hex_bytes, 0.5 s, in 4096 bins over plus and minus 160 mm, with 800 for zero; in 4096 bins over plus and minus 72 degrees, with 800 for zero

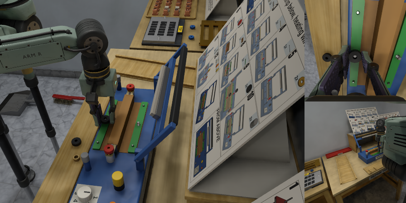R -152 574 624, -1 100 1, 99 1 -10, 26. Base. Camera 660, -2 64 77, 100 4 0

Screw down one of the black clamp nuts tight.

7FF8118057F5806D6FCEA800800800
